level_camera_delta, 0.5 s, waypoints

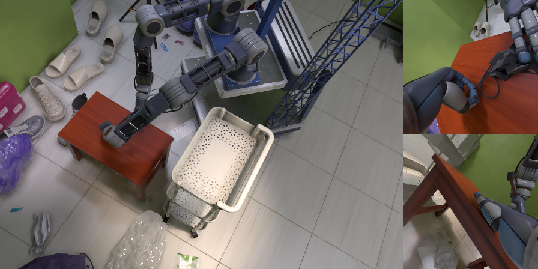R -58 1530 747, 0 93 -36, -15 -36 -92, 25, tips 46 87 62, 22 120 82, 4 129 85, -14 122 82. L -199 1487 651, 0 100 0, 54 0 -84, 0, tips 15 -33 90, 16 -42 92, 6 -38 53, -8 -36 47. Camera 1842, 14 90 41, 99 -16 0

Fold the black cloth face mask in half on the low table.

R502503501502500499501t500500500i500500500m500500500r500491509 L500501501t500495497i501505496m500500500r500500500
